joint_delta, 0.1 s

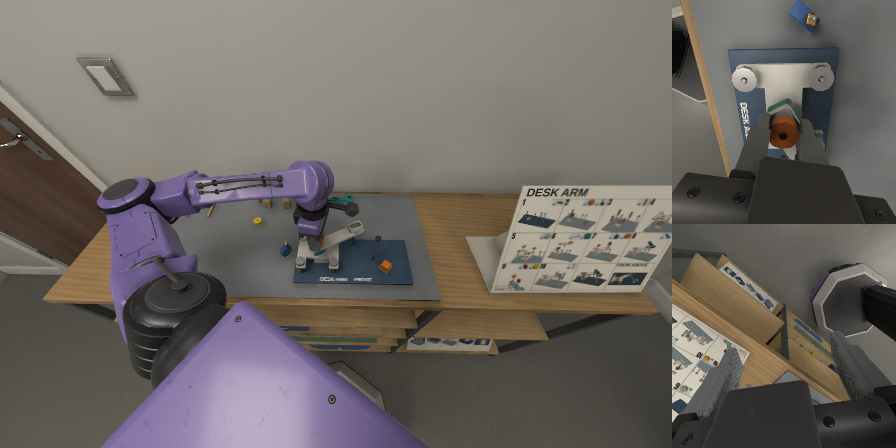R joints 160 73 46 116 68 132 -93, 391 -335 302, 0 0 -100, -99 10 0, 94. L joints 60 79 121 135 -53 -117 -155, 364 272 113, 0 0 -100, 93 36 0, 30. Torso joints 704. Base. Head 34 52. Camera 113 42 614, 52 34 -78, 56 -83 0

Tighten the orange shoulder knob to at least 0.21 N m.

L502498500499502498502514 B500500500
